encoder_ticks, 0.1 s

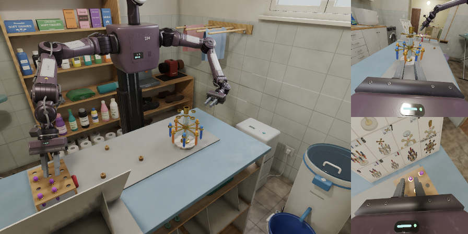R joints 99 71 -121 59 -39 4 108, 594 -659 981, 51 -22 -83, -39 -92 0, 24. L joints 71 62 -114 82 21 52 -109, 536 188 976, 25 -95 -17, -97 -25 0, 25. Torso joints 790. Base. Camera 1290 -660 1521, -68 54 -49, 62 79 1
3173,2852,676,2721,1604,2096,3277,24,2851,2756,751,2986,2287,2642,804,25,790,0,0,2048

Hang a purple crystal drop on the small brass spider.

3144,2844,678,2701,1637,2107,3283,24,2851,2757,751,2986,2287,2642,804,25,790,0,0,2048
